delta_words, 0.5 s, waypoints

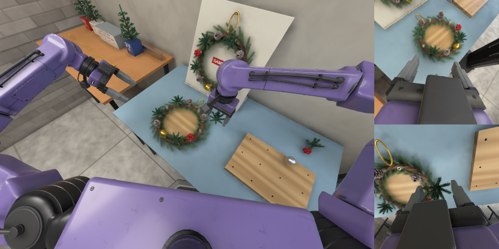R 126 435 296, 0 100 0, 78 0 -63, 71. L -239 365 380, 70 71 -7, -10 -1 -100, 84. Base. Camera 571, 0 86 52, 100 0 0

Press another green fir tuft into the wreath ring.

R left 62 down 47 near 11 ccw 1 close 8 L right 0 B500500500
